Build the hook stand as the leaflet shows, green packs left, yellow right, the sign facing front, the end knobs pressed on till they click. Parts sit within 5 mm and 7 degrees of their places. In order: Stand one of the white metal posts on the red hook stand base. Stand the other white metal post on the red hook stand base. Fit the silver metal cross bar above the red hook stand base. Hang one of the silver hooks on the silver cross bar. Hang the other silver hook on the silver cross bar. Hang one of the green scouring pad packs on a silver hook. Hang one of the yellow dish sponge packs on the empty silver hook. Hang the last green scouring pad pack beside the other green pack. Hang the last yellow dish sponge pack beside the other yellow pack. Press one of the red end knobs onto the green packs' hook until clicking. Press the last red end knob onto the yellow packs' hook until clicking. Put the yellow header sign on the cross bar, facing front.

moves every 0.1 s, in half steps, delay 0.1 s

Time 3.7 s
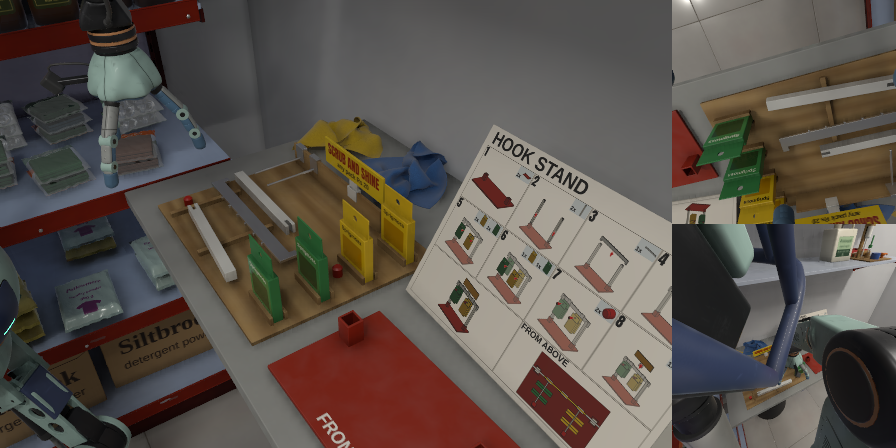C535 R429603446500600500526500597142t500418647i571541647m429541647e357496424

hold
B505499500
B516496500
B531492500
B544489500
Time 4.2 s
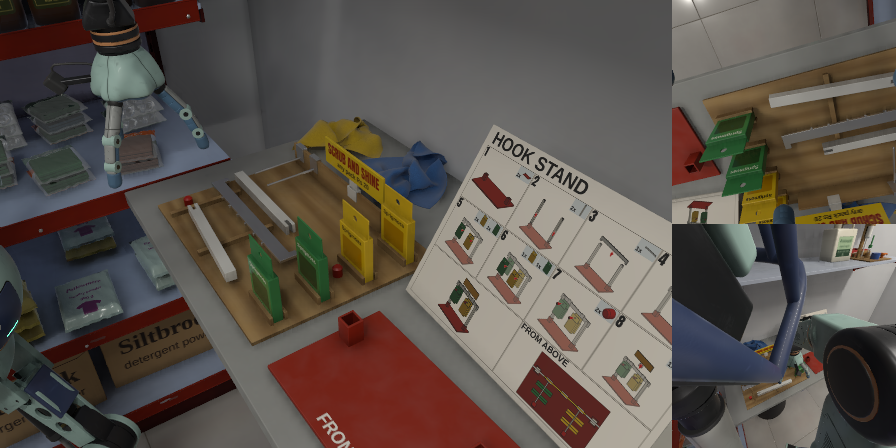C535 R432602444500600500526500597142t500418647i571541647m429541647e359496423

B552487500
B555487500
B551488500
B542490500
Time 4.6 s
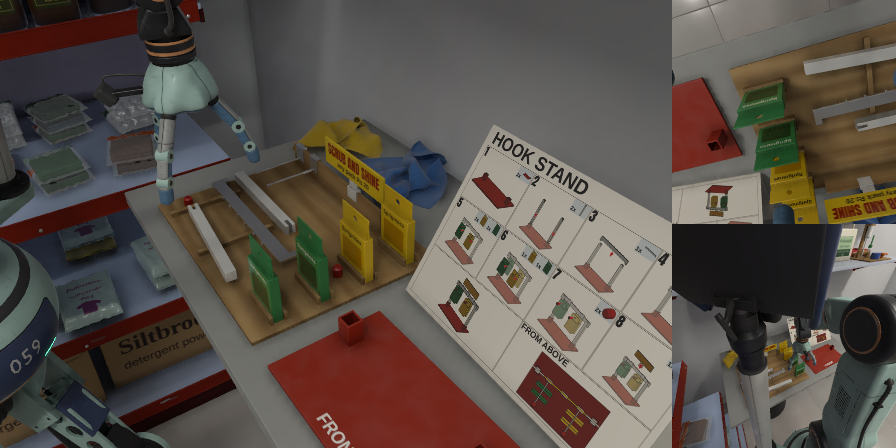C535 R455603431500600500526500597142t500418647i571541647m429541647e383496410

B528493500
B512497500
hold
hold
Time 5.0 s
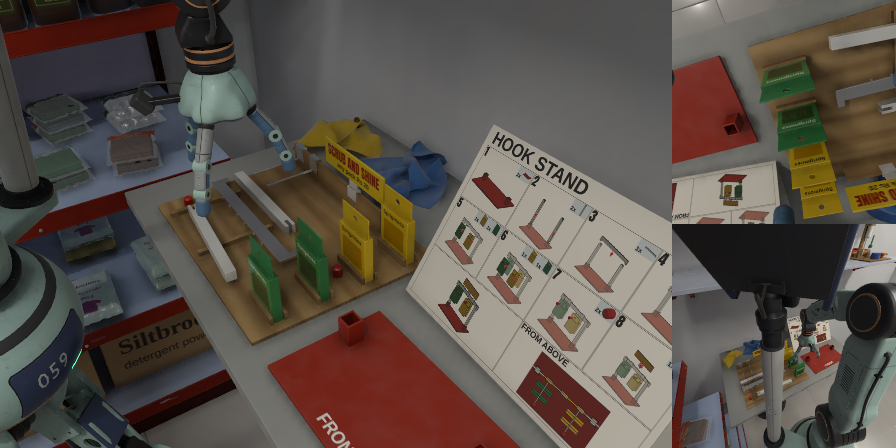C535 R462603428500600500526500597142t500418647i571541647m429541647e390496406

hold
hold
hold
hold
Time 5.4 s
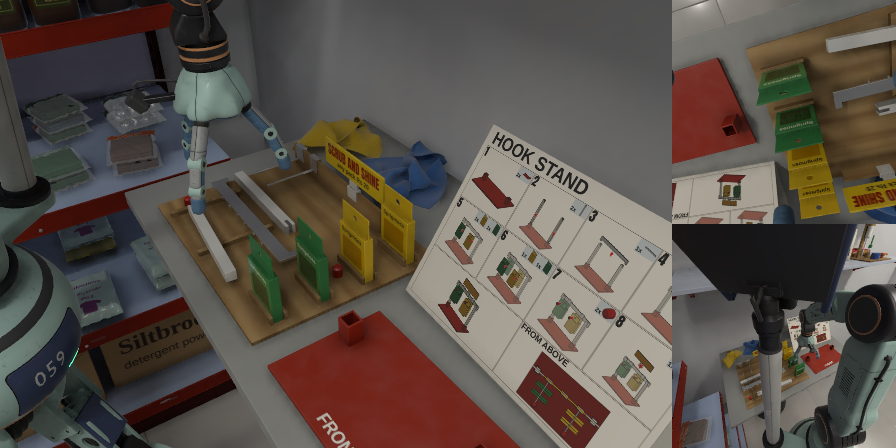C535 R461603428500600500526500597142t500418647i571541647m429541647e389496406

hold
R498504506500494500500t500511500i491495500m509495500
R499508514500484500500t500512500i490494500m510494500
R500514526500474500500t500510499i491495499m509495499
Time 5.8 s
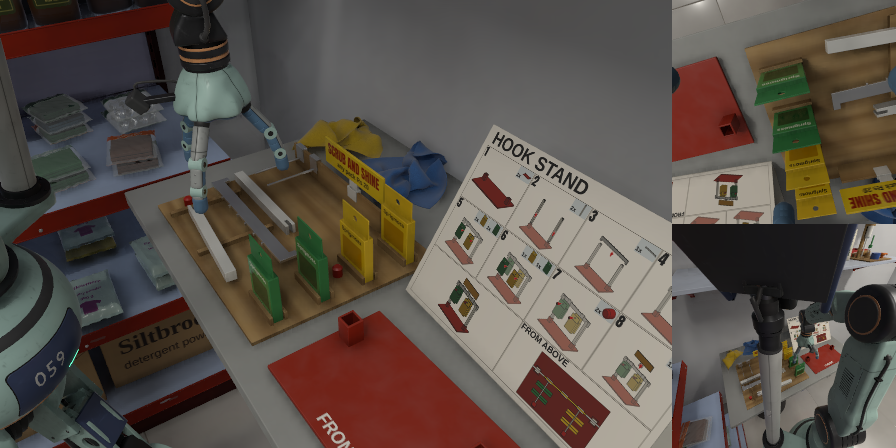C535 R461603429500600500523500597134t500425647i565538647m435538647e390496406

R500520534500468500500t500507499i491495499m509495499
R503524536500466500500t500506500i490495500m510495500
R503524536500464500500t500506500i489494500m511494500
R503522538502462500500t500506500i489494500m511494500
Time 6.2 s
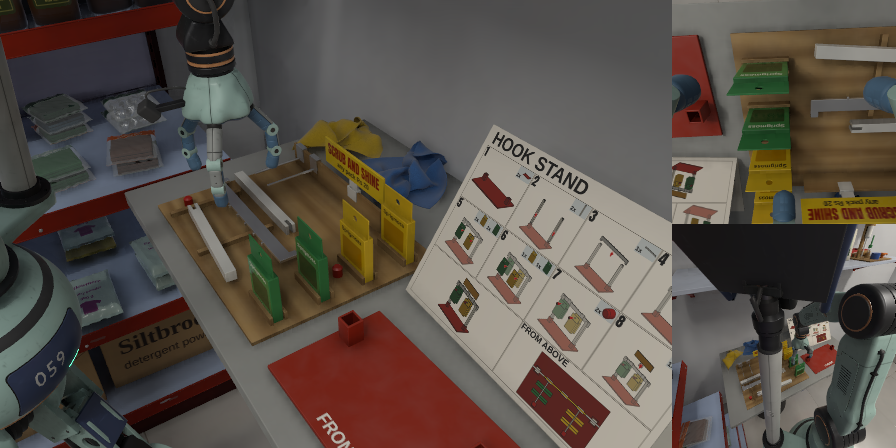C535 R462608437500600499495501600106t500436647i552530647m448530647e395497409

R501522538502464500500t500507500i490494500m510494500
R501522538500464500500t500508500i490494500m510494500
R501522538500464500500t500508500i490494500m510494500
R503522536500464500500t500509500i490494500m510494500
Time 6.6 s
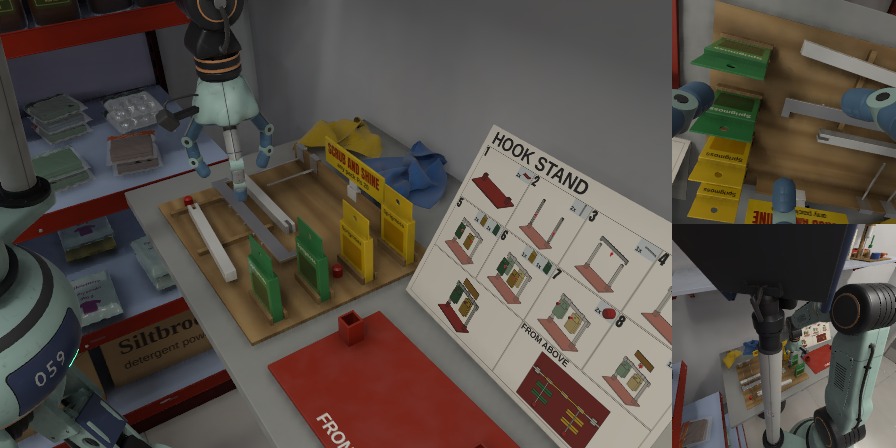C535 R462613444500600499471501596084t500444646i541524647m459524647e399499411

R502522534502464500500t500509500i490494500m510494500
R500522534502464500500t500511500i496497500m504497500
R501522536500464500500t500512500i496498500m504498500
R503522536500464500500t500511500i498499500m502499500
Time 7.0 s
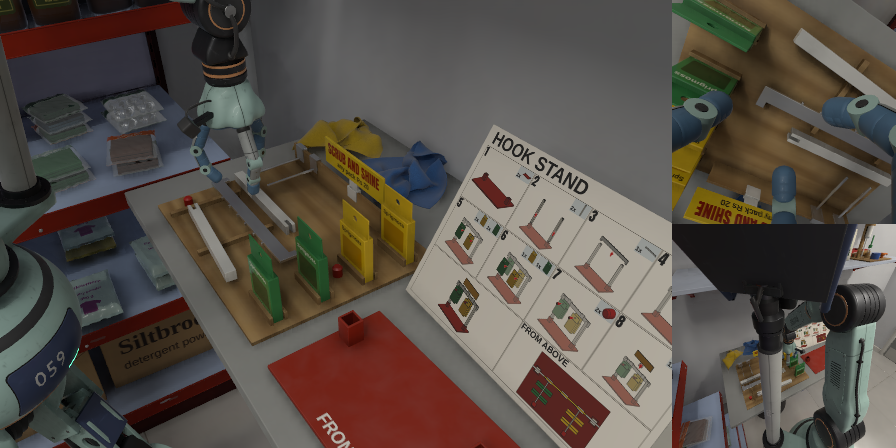C535 R462618453500600499443500582059t500459647i531518647m469518647e405501417

R505522538502464500500t500506499i488493497m512493497
R503522536502464500500t500504500i499499500m501499500
R499522538500464500500t500509498i490494497m510494497
R501522538500464500500t500501500i505503501m495503501
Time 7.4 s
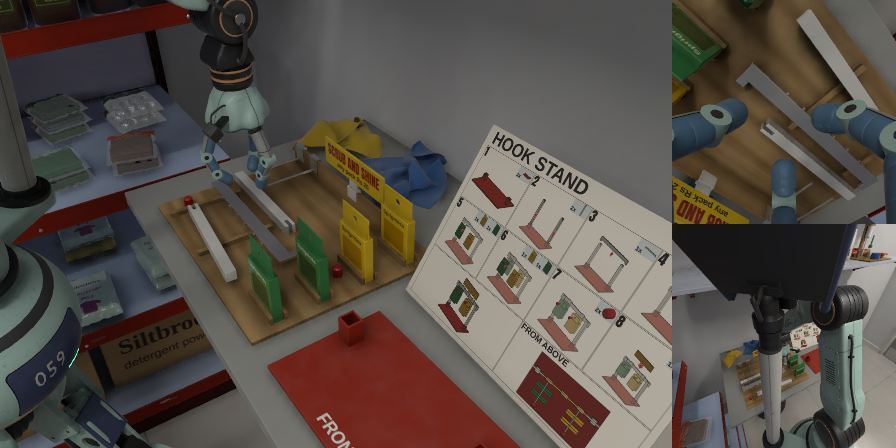C535 R462622460499600500425500567046t500466646i525515646m475515646e409503420

R503522538500464500500t500498501
R503522536502466500500
R501522536502464500500
R501520536500464500500
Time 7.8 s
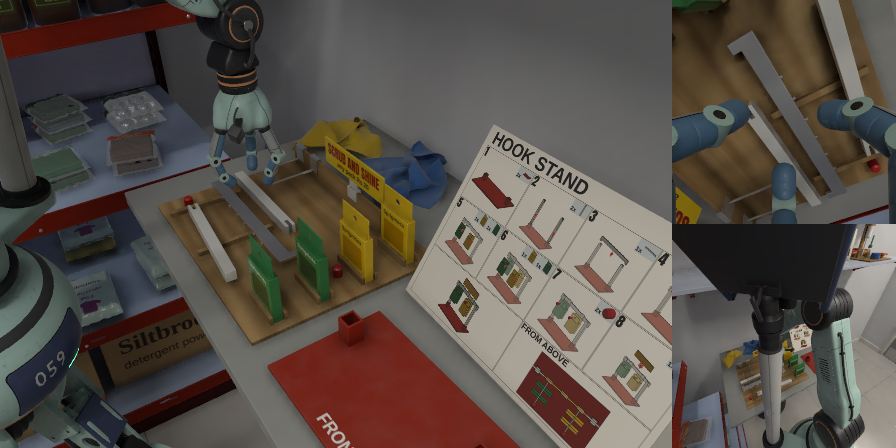C535 R463627468499600500410500544051t500466647i529517646m471517646e413506426

R501520538500464498500
R501520538502464500500
R499520536502466500500
R500522534500466500500
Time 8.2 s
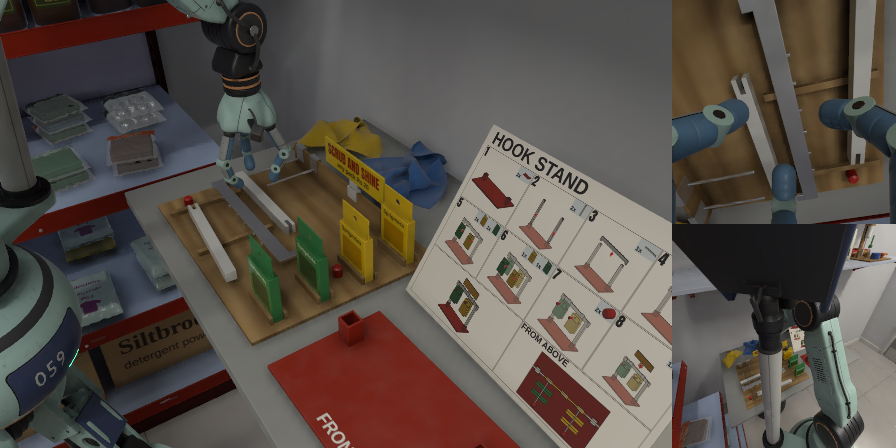C535 R463632476500600500402500518052t500466647i529517646m471517646e416509432

R501522536500464500500
R501522536502464500500
R502520534502464500500
R502520534500464500500
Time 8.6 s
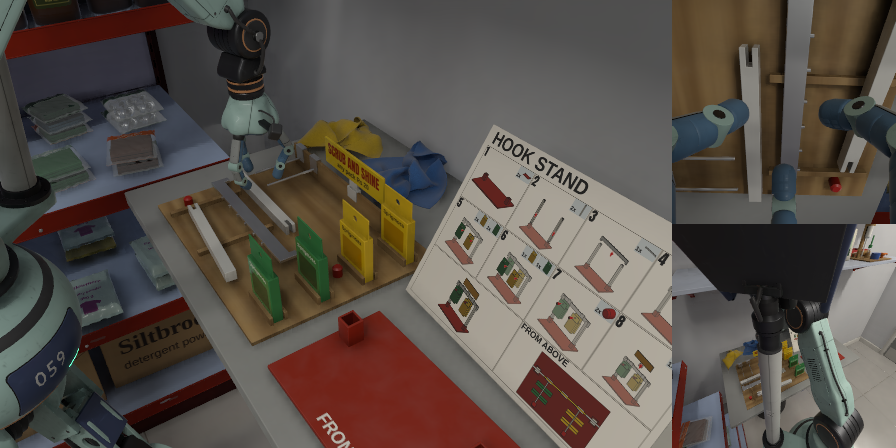C535 R463636484500600500400500491052t500466647i529517646m471517646e420513438

R503520536500464500500
R503522538500464500500
R503522538502466500500
R502518534502470498500
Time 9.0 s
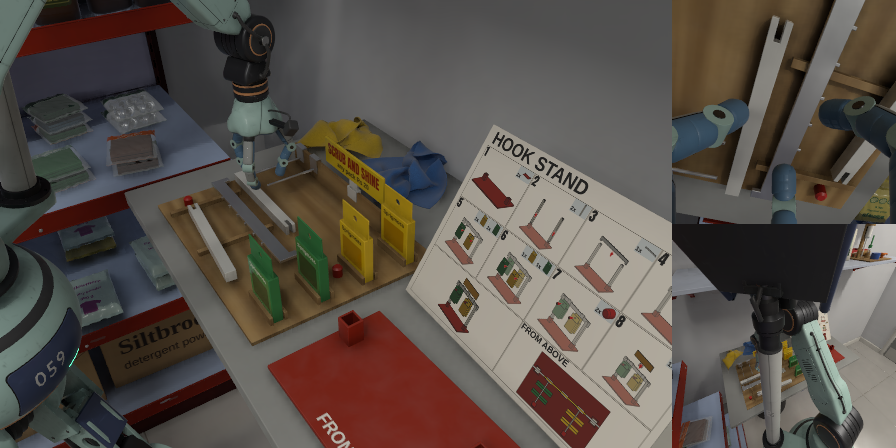C535 R463641493500600499408499461052t500466647i529517646m471517646e423519445

R500512524500476498500
R499508516500484500500
R501508510502490500500
R502504506
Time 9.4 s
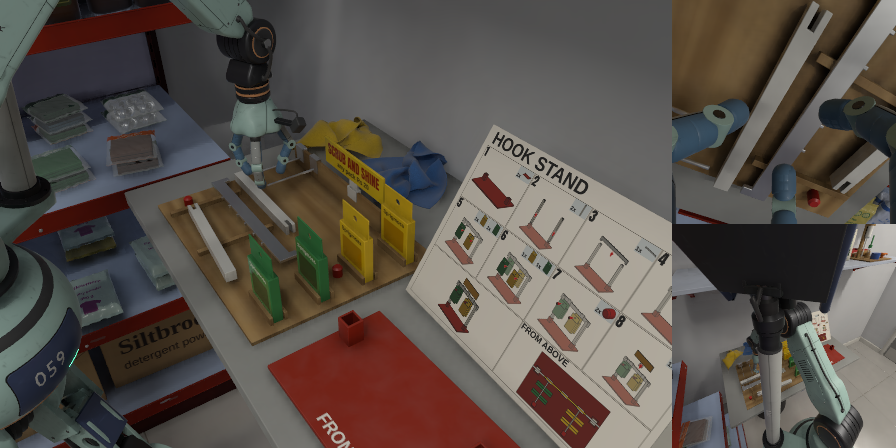C535 R463644497500600499414500450052t500466647i529517646m471517646e424521448

R500500502500498500500
hold
hold
R500510498
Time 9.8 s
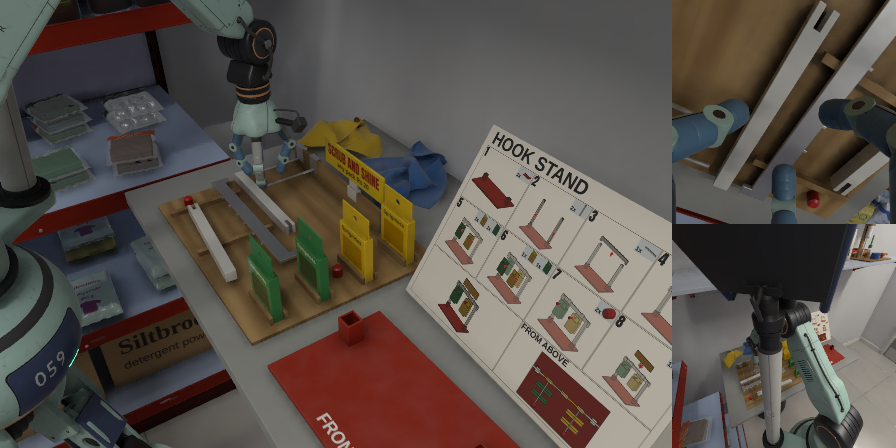C535 R463644497500600500414500448052t500466647i529517646m471517646e424521448

R500522498
R500538498
R500550498
R500556500
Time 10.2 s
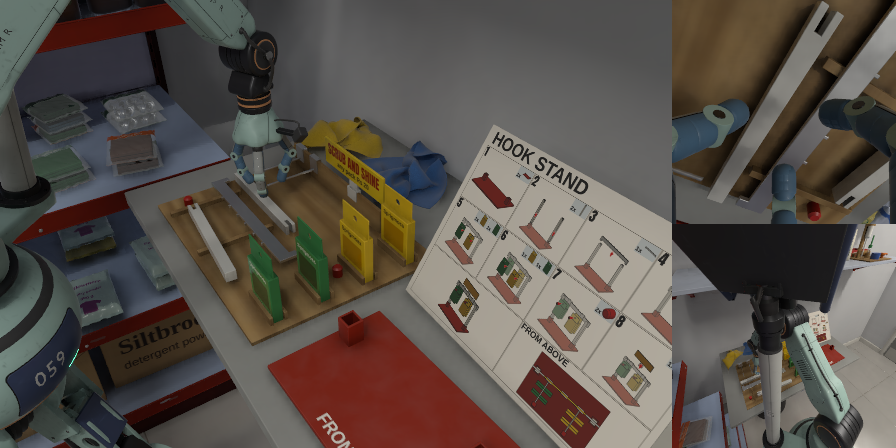C535 R463651497500600500414500448052t500466647i529517646m471517646e426525451

R500556500
R498546498
R498536496
R498524498
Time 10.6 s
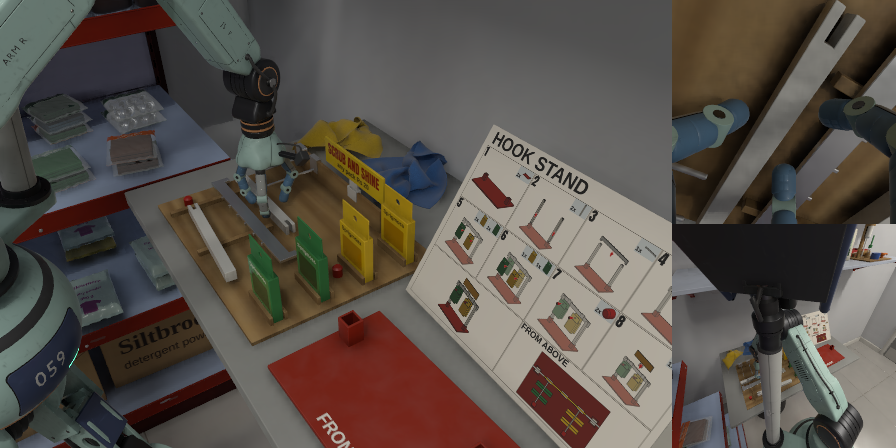C535 R463661497500600499414500448052t500466647i529517646m471517646e429530454

R500516500
R500508500
hold
hold
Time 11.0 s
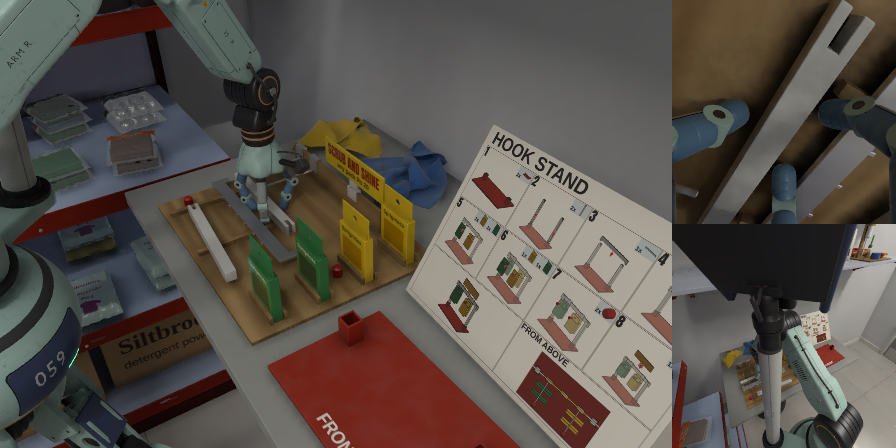C535 R463664497500600500414500448052t500466647i529517646m471517646e431532455

R500500504t500506500i496498500m504498500
R502500504
Rt500506500i496498500m504498500
Rt500506500i496498500m504498500
R500500500t500506500i496498500m504498500
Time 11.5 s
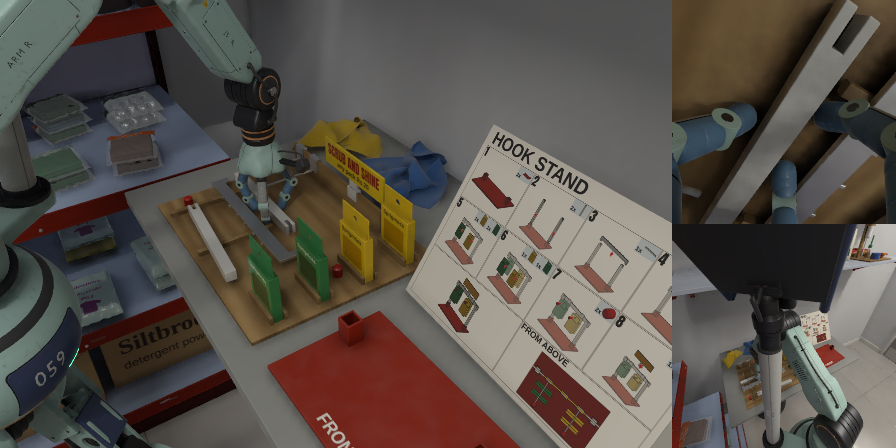C535 R463664497500600500414500448042t500472647i526515646m474515646e431532455

Rt500506500i496498500m504498500
Rt500506500i496498500m504498500
Rt500500499i496498500m504498500
Ri496497500m504497500
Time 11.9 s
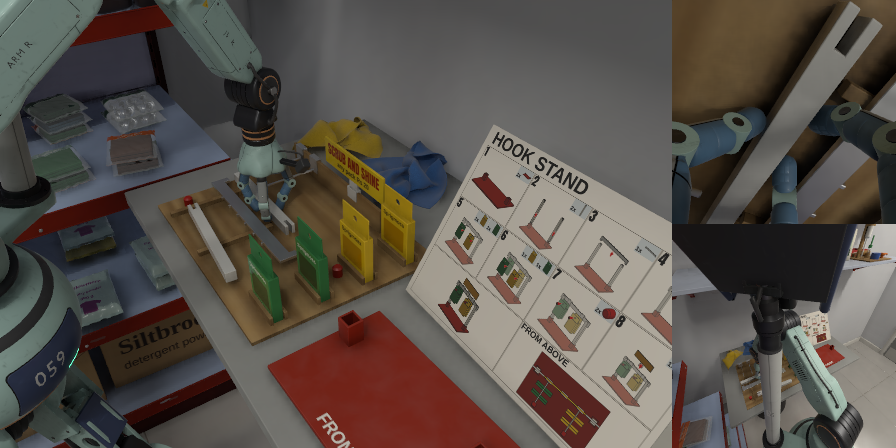C535 R463664497500600500414500448032t500478647i522513646m478513646e431533455

Ri496497500m499500500
Ri496497500
Ri496497500
R500496502t500499500i495497500
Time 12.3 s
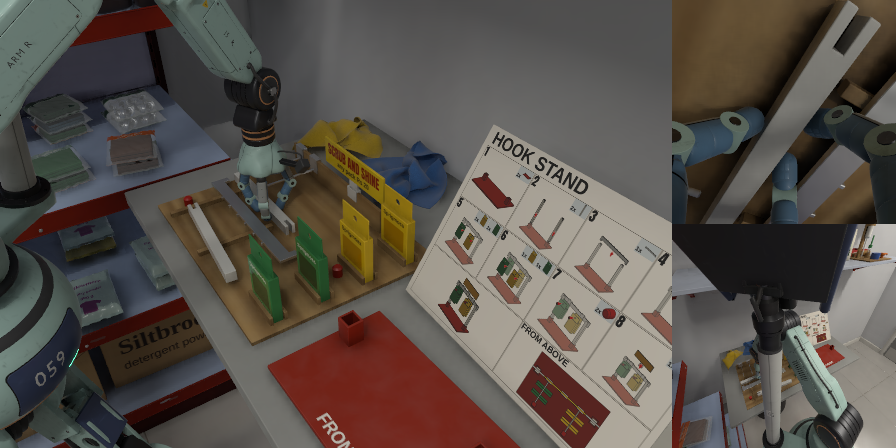C535 R463664497500600500414500448029t500477646i518511647m480512647e431533455

R500484500t500500501i499498499m501499500
R502466500t500512495i486491491m515491493
R502442496t500525487i474484480m529483482
R501422490500500498500t500529482i468481472m533481474
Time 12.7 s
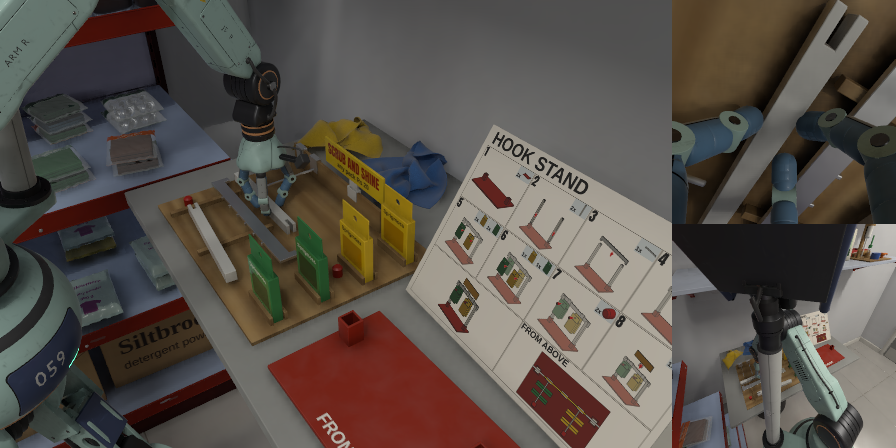C535 R464660497500600500414500448022t500478646i513508645m482510645e429530454

R503418480496500498500t500519488i477487480m524487481
R506422474494500498500t500492507i508506509m494506508
R508436477494498498500
R509448483496498498500t500495505i505504506m496504505
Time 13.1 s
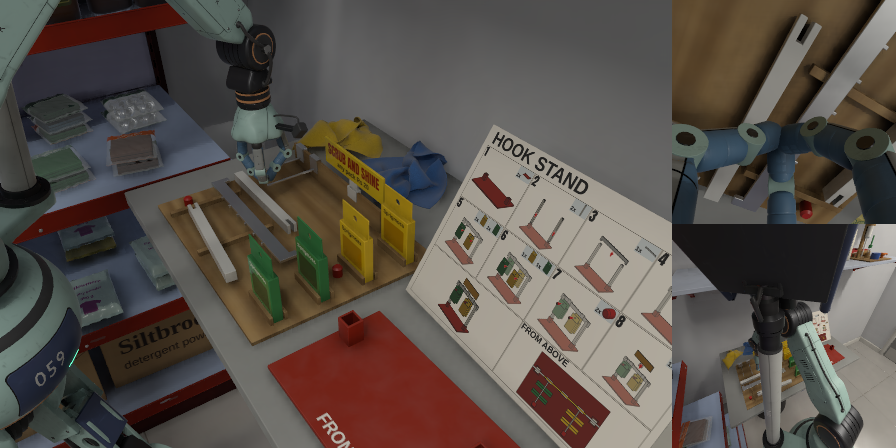C535 R464643493502600498414501448000t500490642i504501640m493502641e423520447

R505472492496500498500t500503502i499500502m501500502
Rt500507500i496498500m503498500
R500500502t500507500i496498500m504498500
Rt500506500i496498500m505497500
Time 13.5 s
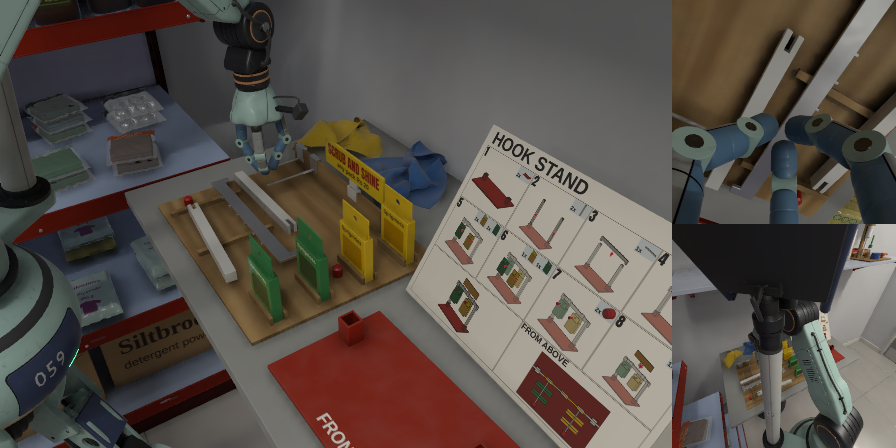C535 R466636491503600495415500448005t500488647i508504647m490506647e421517444

Rt500505500i497498500
Rt500505499m505497499
R498506504t500501499i500499499m502499499
R493514511502500502500t500490500i509505500m492505500
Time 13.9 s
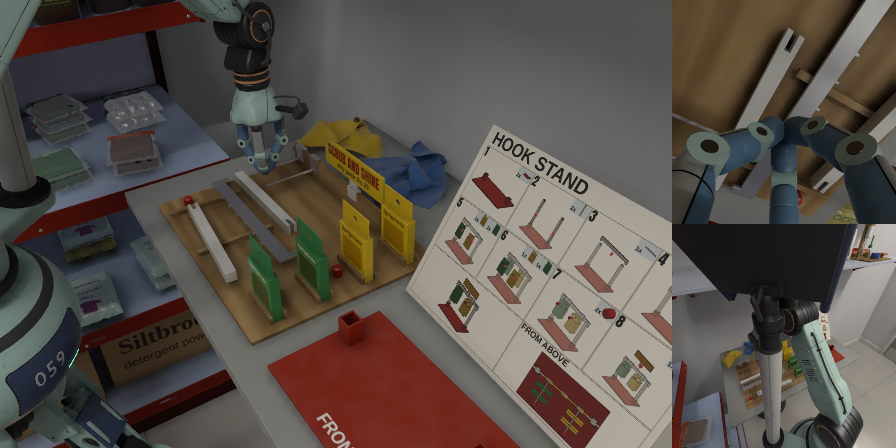C535 R465636491503600495415500448000t500493648i506504648m493504648e421517444

R490528523t500481499i519511499m482511499
R488544533504500502500t500478499i521512499m479512499
R489552537504500502500t500483499
R491554537504500502500
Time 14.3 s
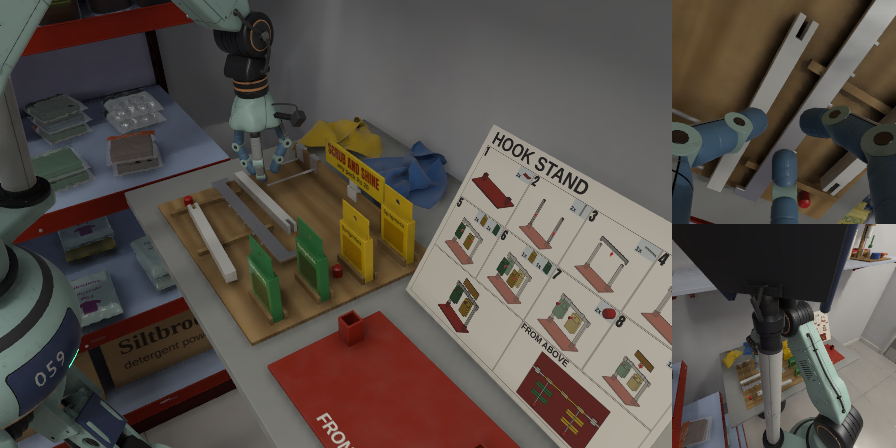C535 R463642496502600497415500448033t500475647i521512647m479513647e423520448

R490556533504498502500
R490560523504498502500
R493558513
R496550504
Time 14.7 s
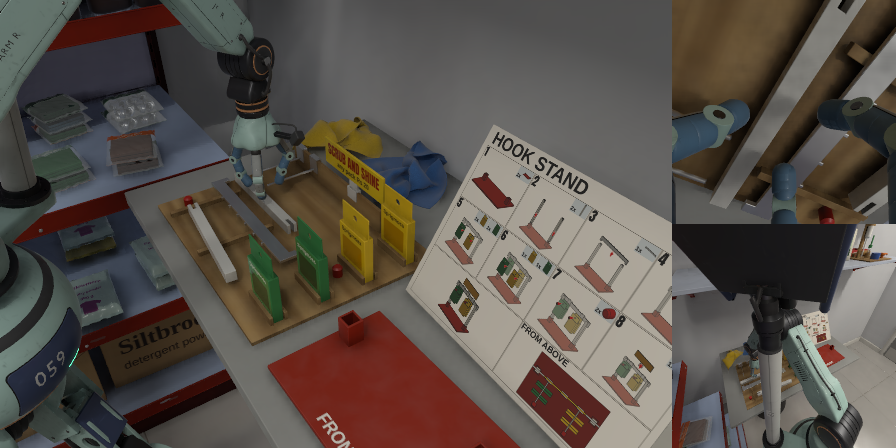C535 R461655502500600499415500447051t500466647i529517647m471517646e426528455

R498538500
R498524498
R498514498
R500506500
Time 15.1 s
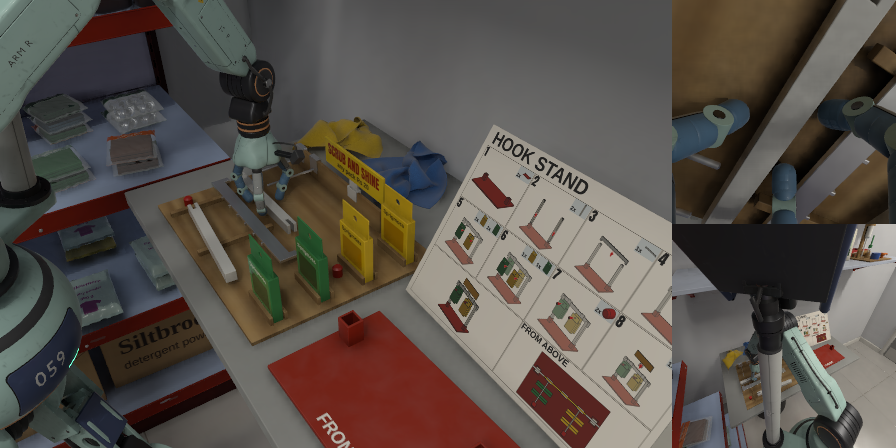C535 R460664503500600500415500447051t500466647i529517647m471517646e429534458

hold
hold
hold
Rt500505500i496497500m504498500
hold
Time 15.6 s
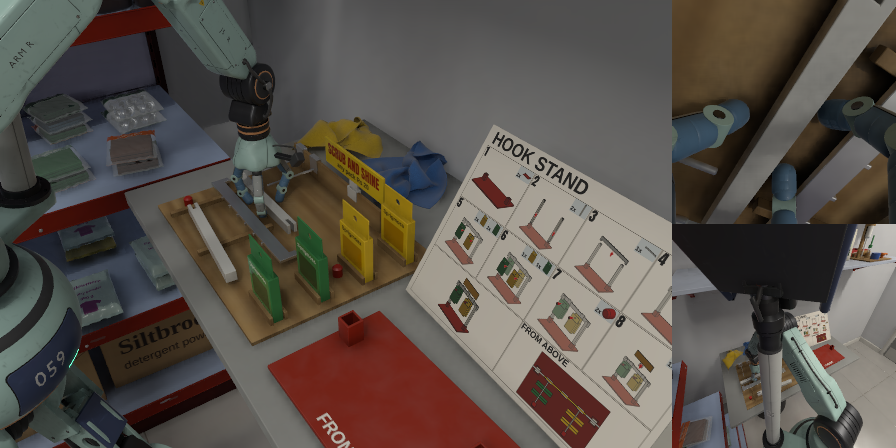C535 R461664503500600500415500447051t500466647i529517647m471517646e429534458

Rt500505500i496498500m504498500
Rt500505500i495498500m504498500
Rt500505500i495498500m504498500
Rt500505500i496497500m504497500
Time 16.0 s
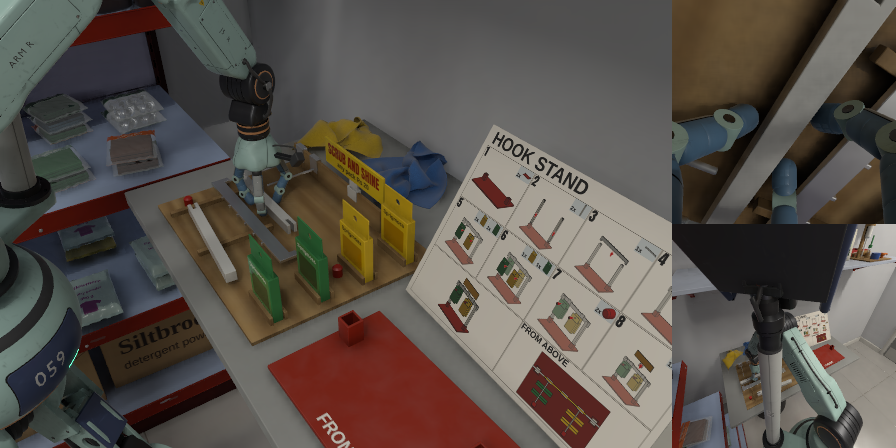C535 R461664503500600500415500447038t500473647i523514647m476514646e429534458

Rt500505500i496497500m504497500
Rt500505500i496497500m504497500
Rt500501500i495497500m504498500
Rt500499500i500500499m504498500
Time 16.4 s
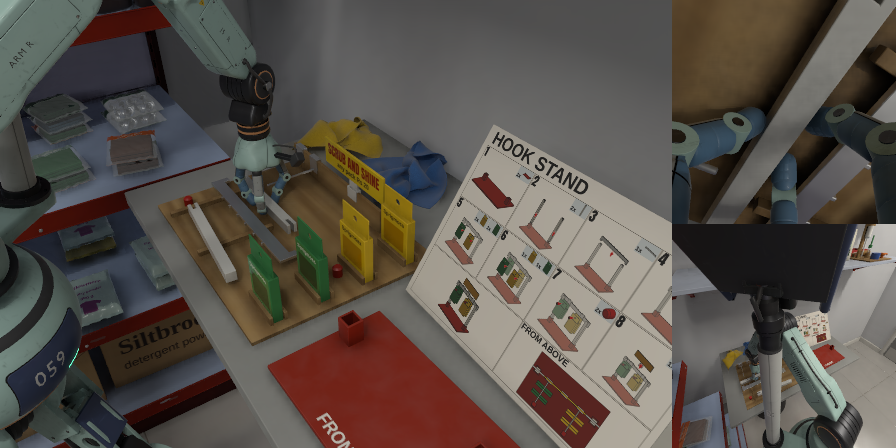C535 R461664503500600500415500447028t500478647i519511647m481511647e429534458

Rm505497500
Rm505497500
Ri501500500m505496499
Rt500507497i494496498m507495496
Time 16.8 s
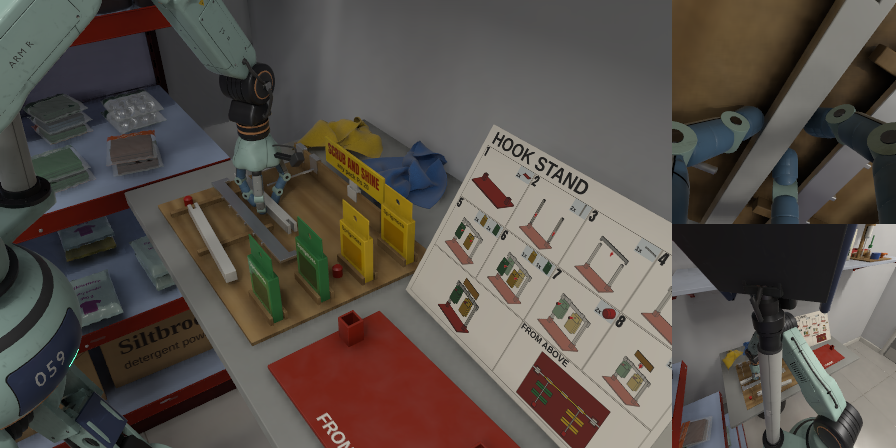C535 R460664503500600500415500447027t500476647i519511646m485510647e429534458

Rt500520491i479488489m520487487
R500496500t500530484i468482477m531481475
R500488500t500532480i472481476m529479473
R500482500t500532481i477482479m525479476
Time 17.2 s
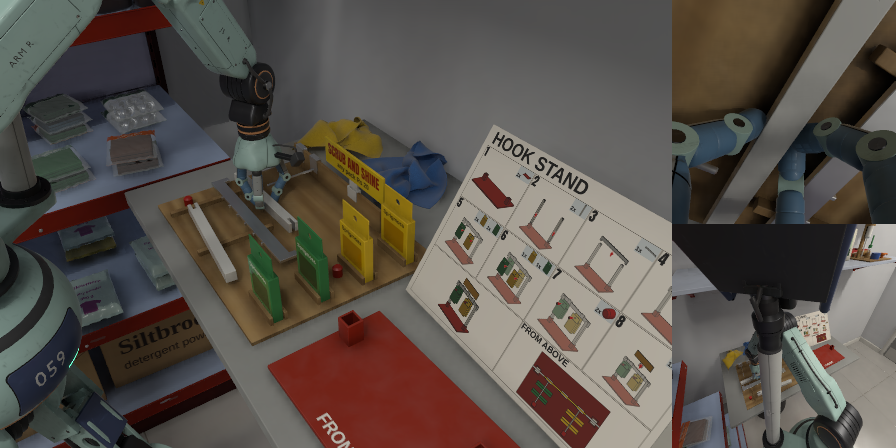C535 R461663503500600500415500447012t500479646i506509641m495509642e429534458

R500482500
R500484500
Rm524479475
R500496500
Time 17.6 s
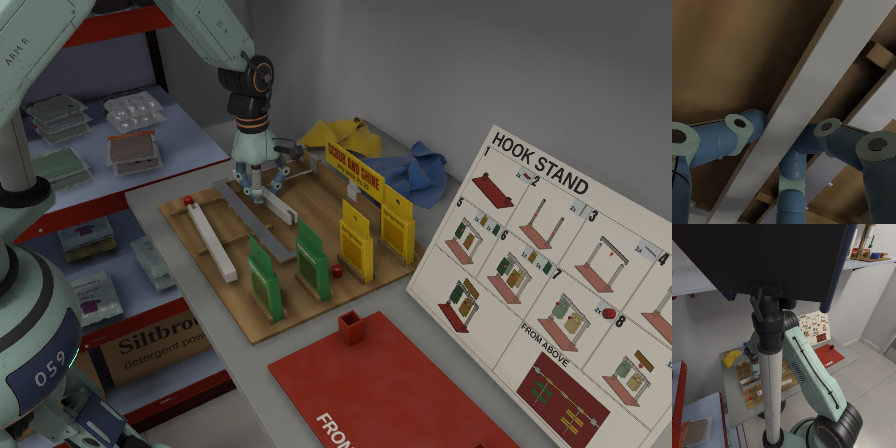C535 R461660503500600500415500447012t500480646i506509641m496509643e428531457

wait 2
R500506500
R500512502
R500516502
R502514500i477481479
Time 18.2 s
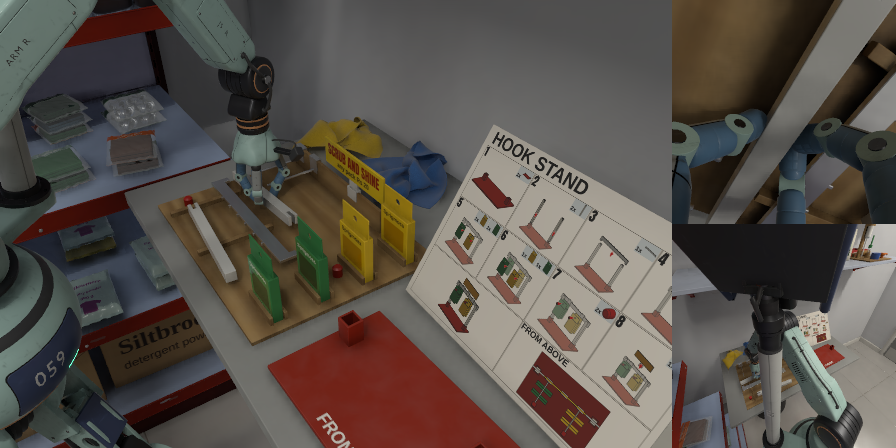C535 R461662503500600500415500447012t500480646i506509641m496509642e428532458

R500508500
R500502500
hold
hold
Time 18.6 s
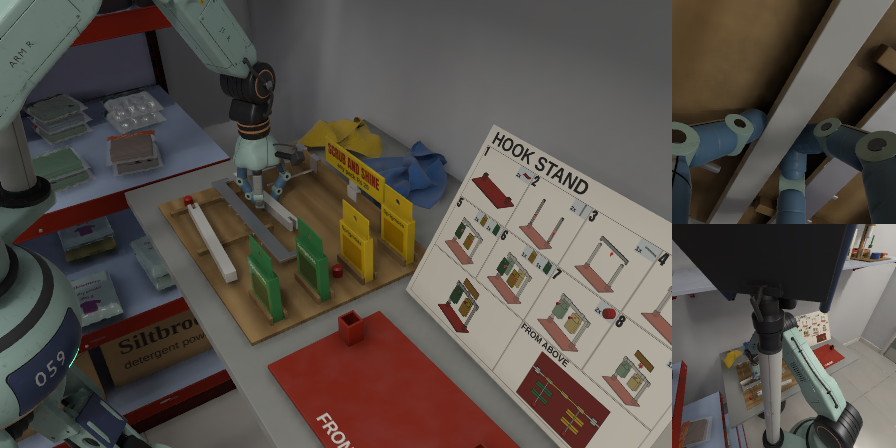C535 R461664503500600500415500447012t500480646i506509641m496509642e429534459

R500500500t500517492i487490491m514488489
Rt500499500i499500500m501500500
Rt500498500i502501500m498501500
Rt500496500i503502500m497502500
Rt500493499i509504501m488505501
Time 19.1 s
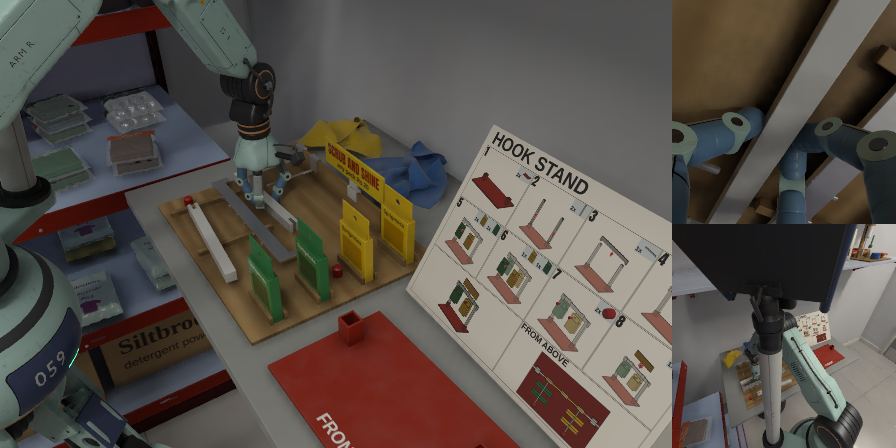C535 R461664503500600500415500447016t500477647i508510642m495510643e429534459

Rt500492500i512503503m484505503
Rt500497500i512503503m485503502
Ri509502503m491501502
Rm495500501
